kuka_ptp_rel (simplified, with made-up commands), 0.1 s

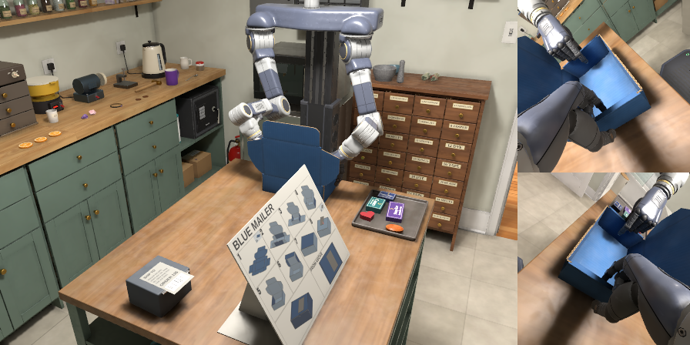R joints -47 36 47 74 11 -98 -85, 460 33 936, 0 0 -100, -3 100 0, 22, tips 16 24 124, 16 76 125, 7 44 67, -10 41 60, -21 39 55. L joints 46 32 -33 74 55 -105 -92, 450 267 933, 0 0 -100, -3 100 0, 20, tips 15 -22 124, 15 -70 125, 6 -44 66, -10 -42 59, -22 -41 54. Torso joints 707. Base. Camera 1812 741 1685, -78 -44 -45, -48 88 -2

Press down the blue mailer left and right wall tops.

R: GRIP(22.8)
R: SET_index({index_x 0.1, index_y -1.4, index_z 0.0})
R: SET_middle({middle_x 0.4, middle_y -0.8, middle_z 1.7})
R: SET_ring({ring_x -0.5, ring_y 0.5, ring_z 1.6})
R: SET_little({little_x -0.5, little_y 0.1, little_z 1.2})
L: GRIP(22.6)
L: SET_middle({middle_x 0.0, middle_y -0.3, middle_z 1.1})
L: SET_ring({ring_x 0.0, ring_y 0.4, ring_z 2.6})
